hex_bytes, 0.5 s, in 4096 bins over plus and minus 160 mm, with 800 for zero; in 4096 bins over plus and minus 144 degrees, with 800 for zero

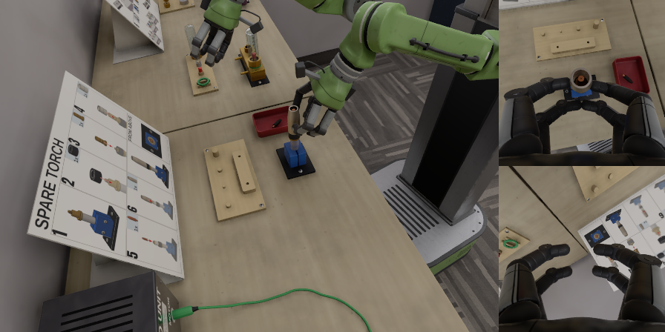R -157 430 711, -52 82 -23, -16 -36 -92, 30, tips 19 -23 131, 18 23 131, -18 23 130, -18 -23 131. L 47 522 561, -56 83 -2, -4 0 100, 23, tips 15 17 132, 18 -22 132, -18 -7 131, -18 7 131. Base. Camera 640, -9 75 65, 99 12 0

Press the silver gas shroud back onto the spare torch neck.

800800800800800800C1F8008008008008008008008008008008008008FF80468580080080085582794E88F8007698048006B480B80094B80A800800800
